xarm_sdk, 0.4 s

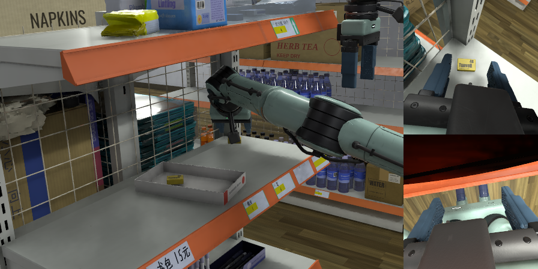R 294 -42 199, 0 0 -100, 0 -100 0, 94. L 609 -32 50, 36 -68 -65, -89 -46 0, 59. Camera -71 955 395, 60 -75 -29, -79 -61 -5
right.set_servo_cartesian([294.5, -41.6, 199.0, 180.0, 0.0, 0.0])
right.set_gripper_position(850)
left.set_servo_cartesian([609.3, -31.7, 49.9, -179.8, -49.8, -62.6])
left.set_gripper_position(533)

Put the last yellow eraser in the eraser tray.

right.set_servo_cartesian([294.5, -41.4, 199.1, 180.0, 0.0, 0.0])
left.set_servo_cartesian([610.6, -38.7, 46.9, -179.6, -49.9, -62.6])
